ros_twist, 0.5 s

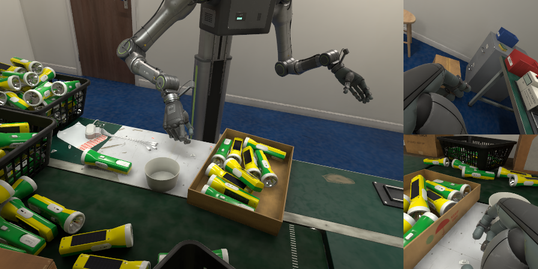R 483 -511 67, 37 38 -85, 76 -65 4, 27, tips 19 25 128, 20 87 130, 7 52 88, -12 48 78, -25 47 71. L 645 327 196, 70 -52 -49, -49 -85 19, 114, tips 18 13 147, 25 -124 148, 5 -124 149, -15 -125 145, -33 -123 122. Camera 1195 -975 636, -68 49 -54, 53 84 9

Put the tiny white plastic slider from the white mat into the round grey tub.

right_twist: {linear: {x: 0.010, y: -0.001, z: -0.041}, angular: {x: 0.04, y: 0.02, z: 0.02}}
right_gripper: {position: 0.027}
right_thumb: {thumb_x: 0.000, thumb_y: 0.000, thumb_z: 0.000}
right_index: {index_x: 0.000, index_y: 0.000, index_z: 0.000}
right_middle: {middle_x: 0.000, middle_y: 0.000, middle_z: 0.000}
right_ring: {ring_x: 0.000, ring_y: 0.000, ring_z: 0.000}
right_little: {little_x: 0.000, little_y: 0.000, little_z: 0.000}
left_twist: {linear: {x: 0.000, y: 0.000, z: 0.000}, angular: {x: 0.00, y: 0.00, z: 0.00}}
left_gripper: {position: 0.114}
left_thumb: {thumb_x: 0.000, thumb_y: 0.000, thumb_z: 0.000}
left_index: {index_x: 0.000, index_y: 0.000, index_z: 0.000}
left_middle: {middle_x: 0.000, middle_y: 0.000, middle_z: 0.000}
left_ring: {ring_x: 0.000, ring_y: 0.000, ring_z: 0.000}
left_little: {little_x: 0.000, little_y: 0.000, little_z: 0.000}
